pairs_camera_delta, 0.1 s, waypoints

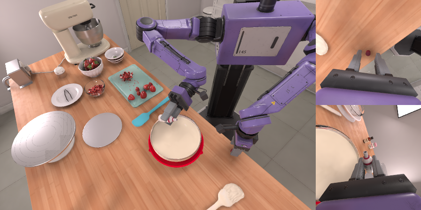R 33 54 608, -56 81 -18, -46 -49 -74, 25. L 314 176 671, 5 66 75, 30 -72 62, 40. Camera 1593, -10 -62 -78

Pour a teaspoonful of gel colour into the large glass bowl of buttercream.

R: position x=-6 y=-5 z=-14 rotation rx=+12.9 ry=-21.1 rz=+6.2 grip=-7 | L: position x=+16 y=-34 z=-26 rotation rx=+0.0 ry=-0.1 rz=+0.0
